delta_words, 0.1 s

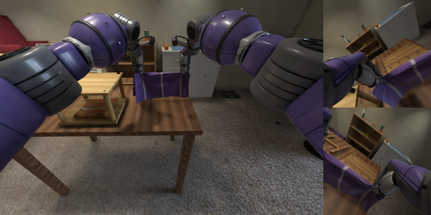R 104 186 580, -1 99 14, -4 -14 99, 0, tips 14 37 125, 19 49 125, 4 48 125, -13 47 122. L -107 187 579, -1 99 13, 7 13 -99, 0, tips 18 -40 125, 23 -52 126, 4 -45 124, -12 -47 122. Base. Head 0 35. Camera 361, 0 57 82, 100 0 0

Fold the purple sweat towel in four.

R left 2 down 5 away 11 tipaway 2t504523491i501486494m501494497r500501500 L left 1 down 5 away 10 tipaway 1t498480491i497516493m501503498 B500500500 E501500
